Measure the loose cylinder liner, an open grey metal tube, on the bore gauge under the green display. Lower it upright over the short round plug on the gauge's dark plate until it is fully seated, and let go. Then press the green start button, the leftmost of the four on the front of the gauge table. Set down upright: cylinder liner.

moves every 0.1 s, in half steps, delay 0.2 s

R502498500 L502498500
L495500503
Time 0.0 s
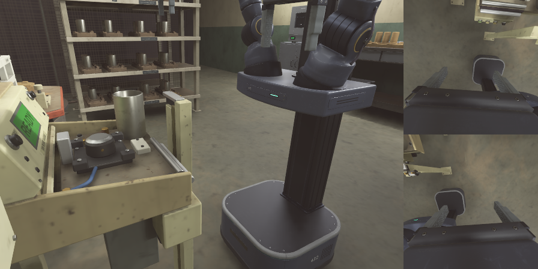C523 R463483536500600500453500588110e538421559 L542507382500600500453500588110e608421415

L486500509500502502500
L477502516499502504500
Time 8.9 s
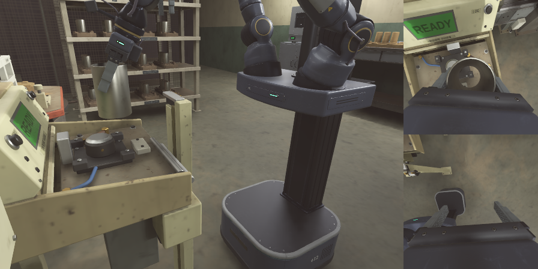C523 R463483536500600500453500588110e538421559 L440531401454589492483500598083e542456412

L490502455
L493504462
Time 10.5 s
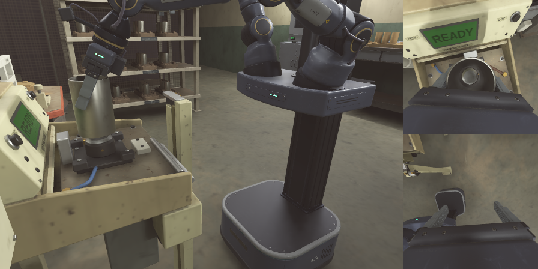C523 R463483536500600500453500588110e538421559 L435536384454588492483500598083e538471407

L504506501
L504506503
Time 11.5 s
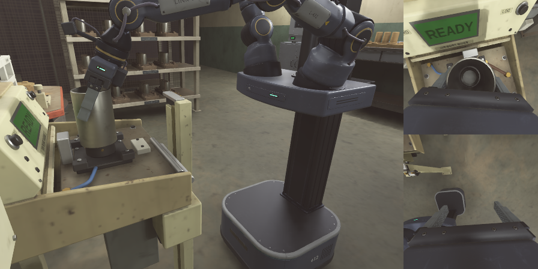C523 R463483536500600500453500588110e538421559 L435542384454588492483500598083e537474407

L504504499
L504504499
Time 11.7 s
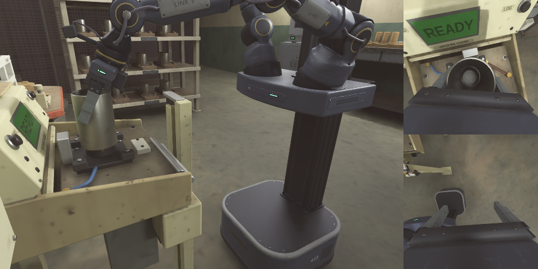C523 R463483536500600500453500588110e538421559 L435544384454588492483500598083e537474407

L504504501
L504504503
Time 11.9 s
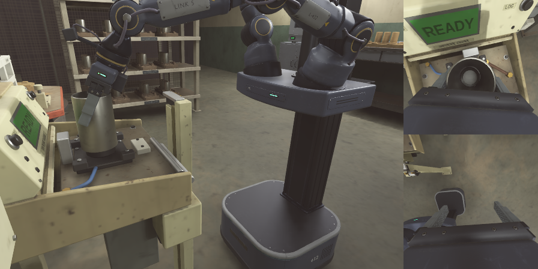C523 R463483536500600500453500588110e538421559 L435545384454588492483500598083e537475406

L504502501
L506502501
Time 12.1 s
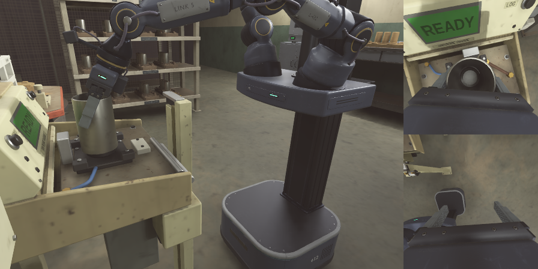C523 R463483536500600500453500588110e538421559 L435546384454588492483500598083e536476406

L506502501
L504502501
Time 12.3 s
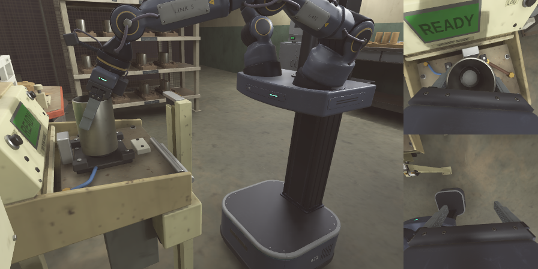C523 R463483536500600500453500588110e538421559 L435547384454588492483500598083e536476406

L504500501
L504498501
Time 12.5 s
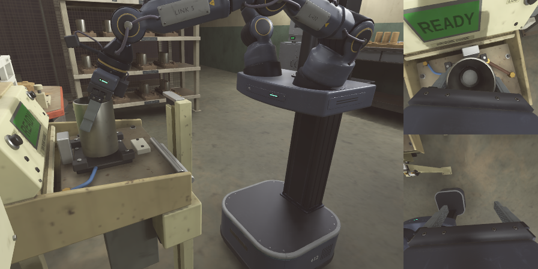C523 R463483536500600500453500588110e538421559 L435548384454588492483500598083e536476406

L504496503
L504498501
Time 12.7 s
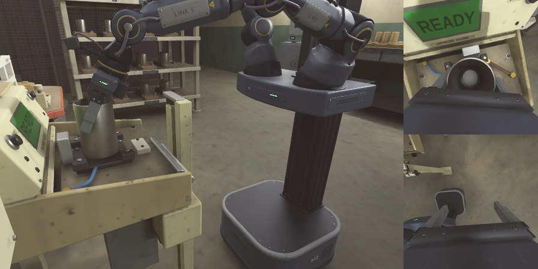C523 R463483536500600500453500588110e538421559 L435549384454588492483500598083e536477406

hold
L504498501
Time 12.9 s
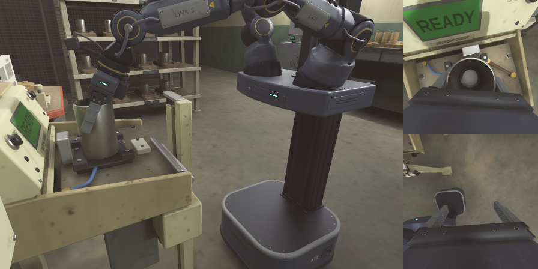C523 R463483536500600500453500588110e538421559 L435549384454588492483500598083e536477406

L504496501
L504498501
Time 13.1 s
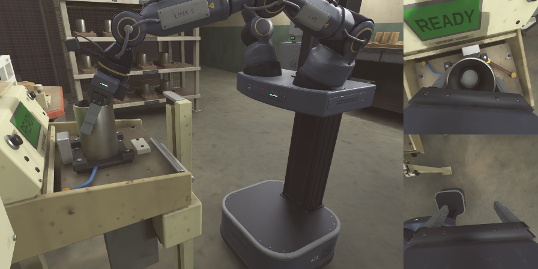C523 R463483536500600500453500588110e538421559 L435550384454588492483500598083e536477406

hold
hold
L504494501
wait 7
L504498501500500500527
hold
hold
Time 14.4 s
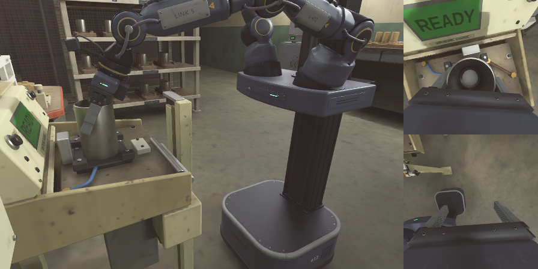C523 R463483536500600500453500588110e538421559 L435550384454588492483500598083e536477406

hold
hold
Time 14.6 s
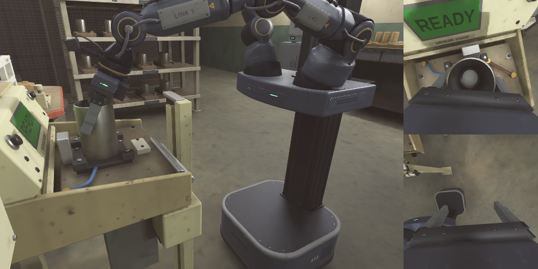C523 R463483536500600500453500588110e538421559 L435549384454588492482500598091e536477406

hold
hold
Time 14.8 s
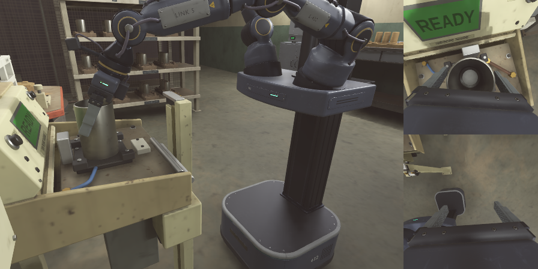C523 R463483536500600500453500588110e538421559 L435549384454588492483500598110e536477406

L506492501
L512486502
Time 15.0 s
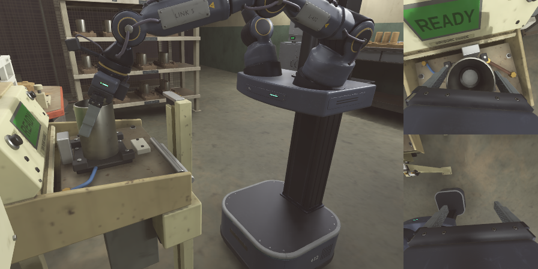C523 R463483536500600500453500588110e538421559 L435549384454588492483500598110e536477406

L518474503
L522464504
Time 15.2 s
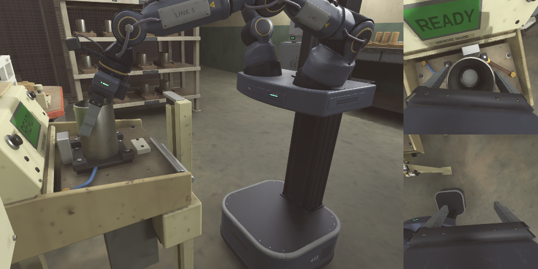C523 R463483536500600500453500588110e538421559 L436549384454588492483500598110e536477406

L526454505
L527450505
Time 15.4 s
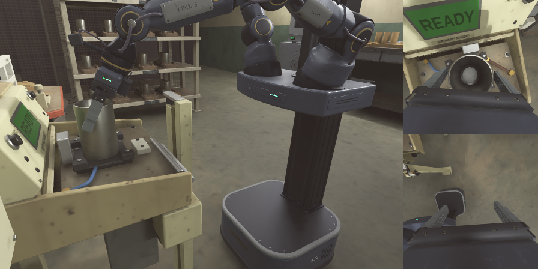C523 R463483536500600500453500588110e538421559 L437546385454588492482500598110e538473405

L530448504
L530448504
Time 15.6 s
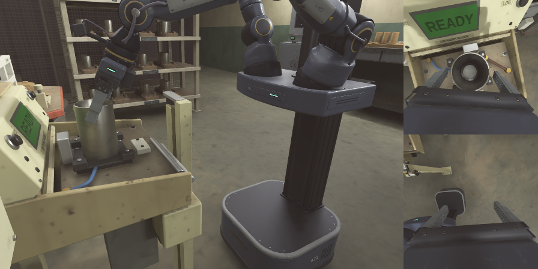C523 R463483536500600500453500588110e538421559 L440541385454588492482500598110e540468405

L528450503
L526456505
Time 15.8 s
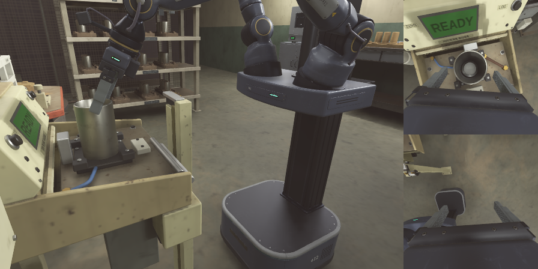C523 R463483536500600500453500588110e538421559 L443536386454588492483500598110e543463404

L520466504
L514476501
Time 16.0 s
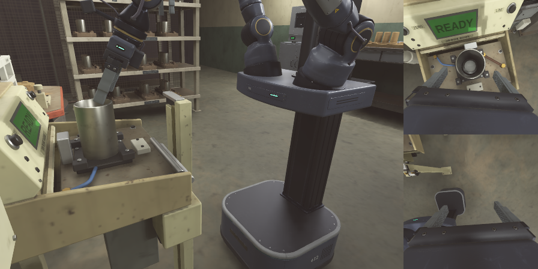C523 R463483536500600500453500588110e538421559 L445531386454588492483500598110e546458404

L508488500
hold
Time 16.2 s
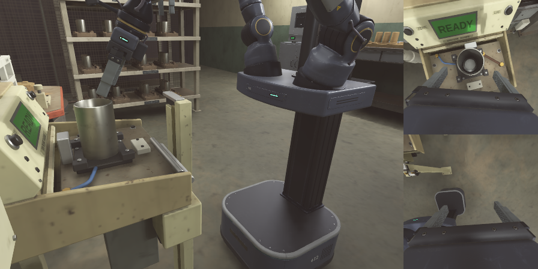C523 R463483536500600500453500588110e538421559 L447528386454588492482500598110e548455404

hold
L511494498500500502500
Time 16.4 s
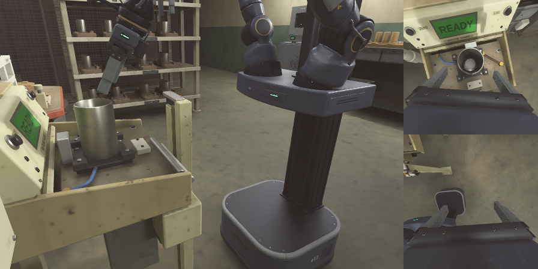C523 R463483536500600500453500588110e538421559 L447527386454588492483500598110e549454404

L519492498500498502496
L527488495499498504500
L529488496499498504492
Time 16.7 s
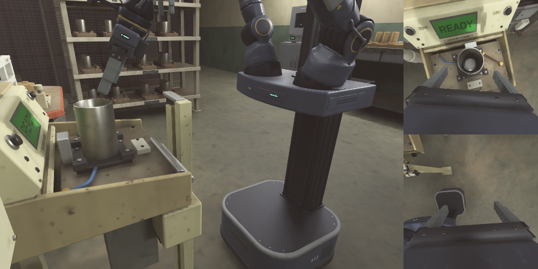C523 R463483536500600500453500588110e538421559 L448527386454588492483500598110e550454404

L536486493499498504500
L544486494499498504495
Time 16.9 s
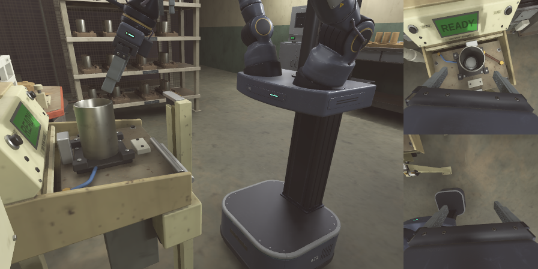C523 R463483536500600500453500588110e538421559 L450526386453588491482500598106e552451404

L548486493499496504500
L551488492497496506495
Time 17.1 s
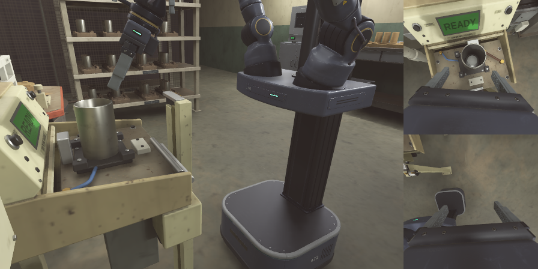C523 R463483536500600500453500588110e538421559 L454525385452587491481500598102e555448403

L554492492497496506500
L560496494499496506493
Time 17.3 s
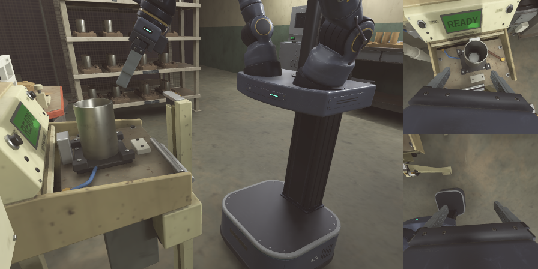C523 R463483536500600500453500588110e538421559 L458523385450586490480500598097e560444403

L567498493499496506500
L571504494499496506493
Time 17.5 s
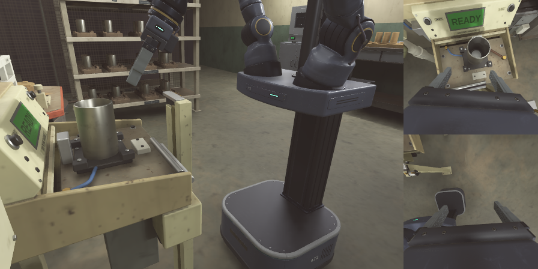C523 R463483536500600500453500588110e538421559 L464523384449585488478501598092e564441403

L575510494496494507500
L579518493496494507493
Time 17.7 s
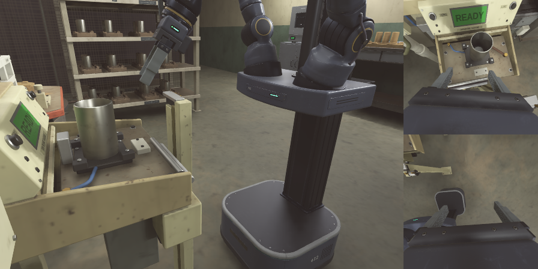C523 R463483536500600500453500588110e538421559 L470523383447584487477501597085e570437403

L578526497498496508500
L576534497498494508492
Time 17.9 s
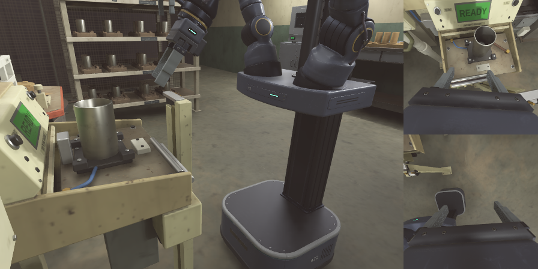C523 R463483536500600500453500588110e538421559 L478524382445582485475501597078e575433404

L572544496496494507500
L566550497496494507492
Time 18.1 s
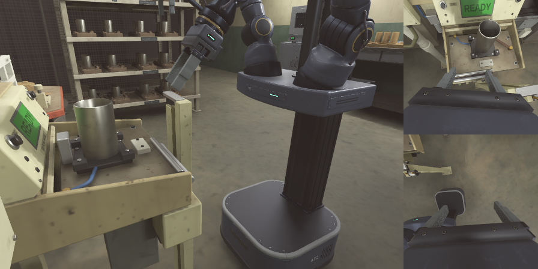C523 R463483536500600500453500588110e538421559 L486526382443580483473501596071e579431405

L562558496498494508500
L558564497498494508493
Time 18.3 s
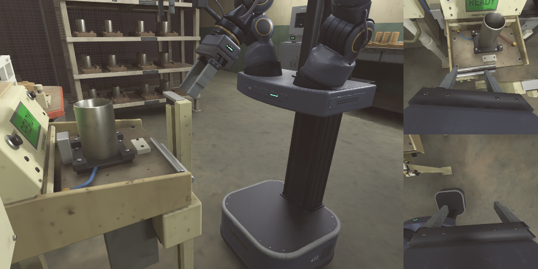C523 R463483536500600500453500588110e538421559 L493531381441578481471502596063e581429408

L549570497496494509500
L542576496496494509492
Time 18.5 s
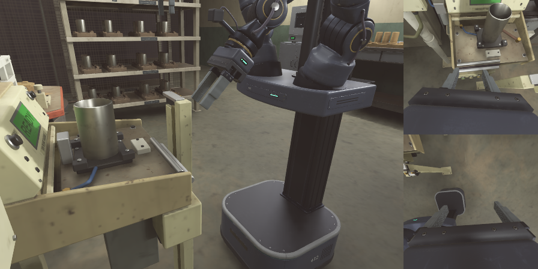C523 R463483536500600500453500588110e538421559 L500537381439577479469501595055e578429410

L536578495496494509500
L532578494496494507493e421562488
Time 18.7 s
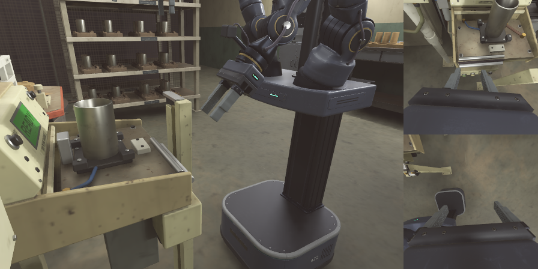C523 R463483536500600500453500588110e538421559 L505544381437574477467501594048e572430411

L525576499496494507500
L518580500496494507493
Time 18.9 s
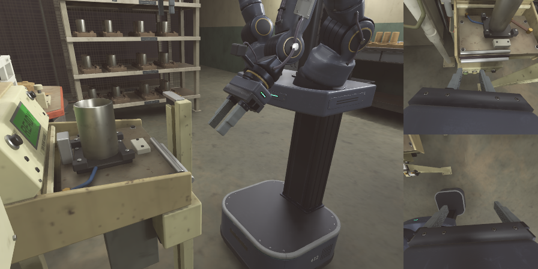C523 R463483536500600500453500588110e538421559 L508552380435572475465501594040e564436410

L513578498496494509500
L509576498496494509493
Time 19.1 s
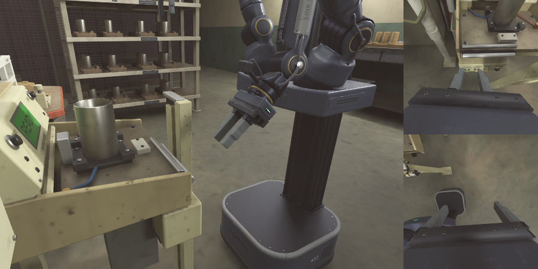C523 R463483536500600500453500588110e538421559 L511560380434570473463501593033e556442409

L507572497498494508500
L503570496498494508495
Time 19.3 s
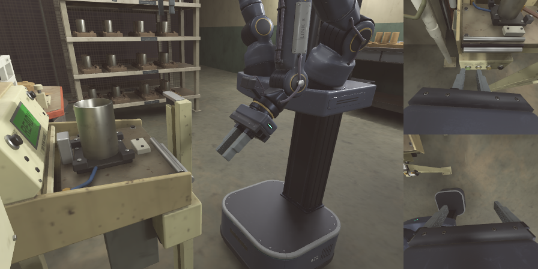C523 R463483536500600500453500588110e538421559 L512569380433568470461501592026e550451407

L499566494498496508500
L495564493496496507496
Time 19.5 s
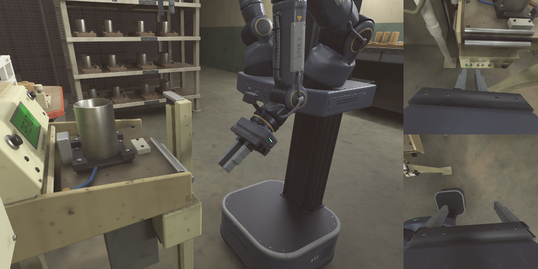C523 R463483536500600500453500588110e538421559 L513576379431565468459501591019e545460404

L493558495497496506500e477572493
L493550495499496506500e480562500
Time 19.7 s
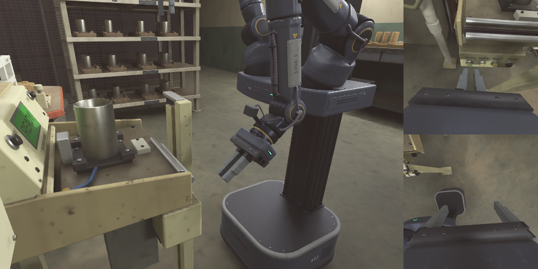C523 R463483536500600500453500588110e538421559 L512585378430563467457500590009e541473401

L493544495499496506500e486556497
L495540493499496504491
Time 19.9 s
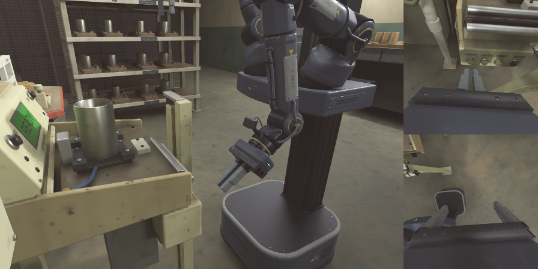C523 R463483536500600500453500588110e538421559 L512590378429561465456501590009e539477401

L493534495499498504500
L491530496499498504500
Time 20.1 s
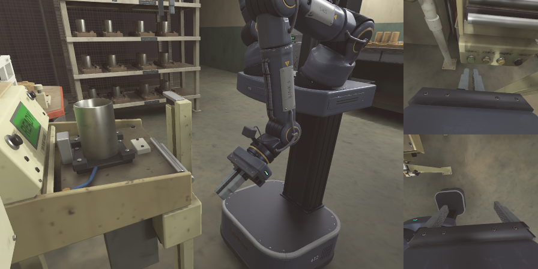C523 R463483536500600500453500588110e538421559 L511595377428560464455500589009e538483401

L491524496
L493518495498498502500
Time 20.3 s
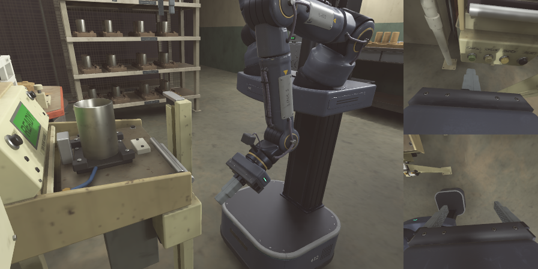C523 R463483536500600500453500588110e538421559 L510598377428559463454500589000e537487400

L496510497
hold
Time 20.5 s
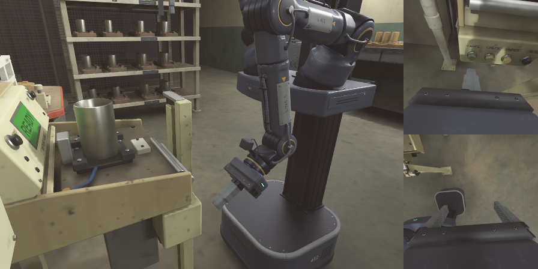C523 R463483536500600500453500588110e538421559 L509601376428558462454499589000e537490400

hold
hold
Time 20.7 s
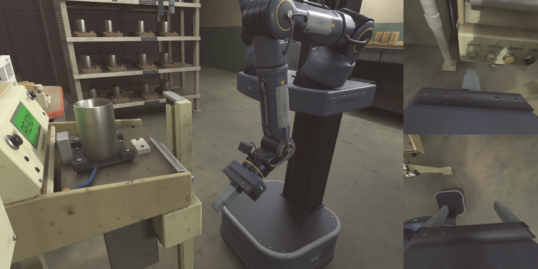C523 R463483536500600500453500588110e538421559 L508603376428557462453500588000e537492400

hold
hold
L500498500
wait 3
L498500500
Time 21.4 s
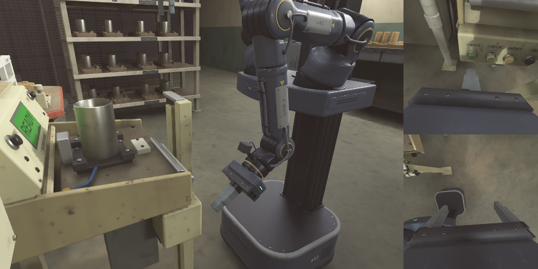C523 R463483536500600500453500588110e538421559 L508603376428557462453500588000e537492400

L494500497
L491500496
L491498494
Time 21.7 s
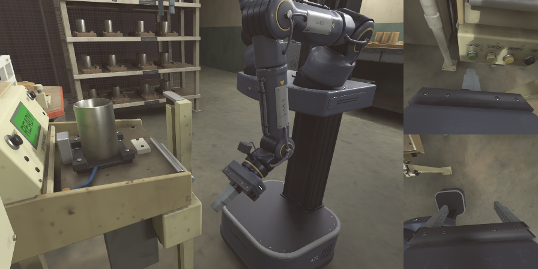C523 R463483536500600500453500588110e538421559 L507603376428557461453500588000e537492400

L491498494
L491498494
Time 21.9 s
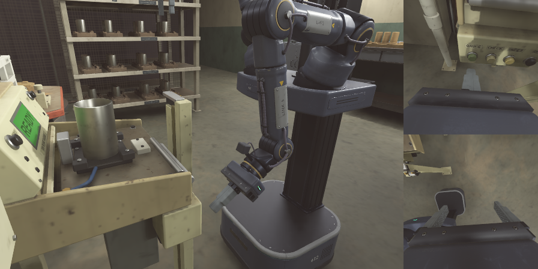C523 R463483536500600500453500588110e538421559 L506603375428557462453500588000e537492400

L491498494
L491498494
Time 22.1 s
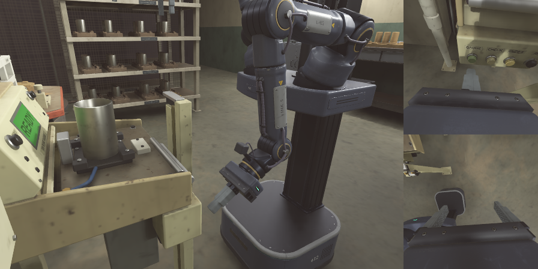C523 R463483536500600500453500588110e538421559 L505603375428557462453500588000e537492400

L491498494
L491498496
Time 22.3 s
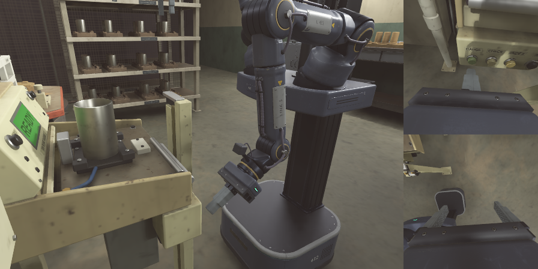C523 R463483536500600500453500588110e538421559 L504603374428557462453500588000e537492400

L491498496
L491500494
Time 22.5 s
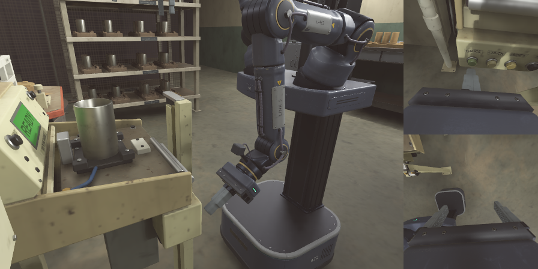C523 R463483536500600500453500588110e538421559 L503603373428557462453500588000e537491400

L491500494
L494500497
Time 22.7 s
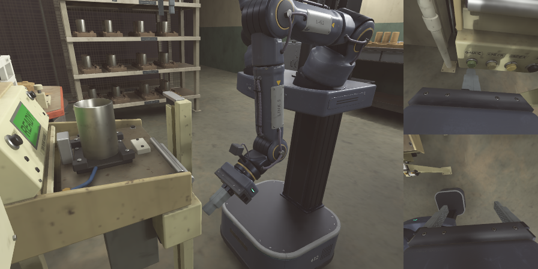C523 R463483536500600500453500588110e538421559 L502603373428557462453500588000e537491400

L496498499
L496498497
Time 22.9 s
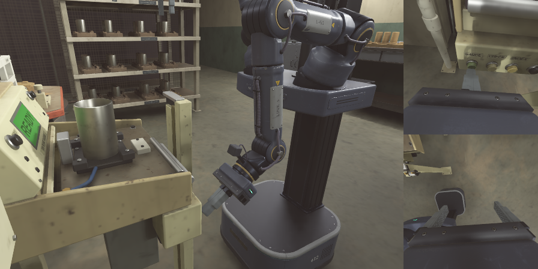C523 R463483536500600500453500588110e538421559 L501603372428557462453500588000e537492400

L496498497
L496498497
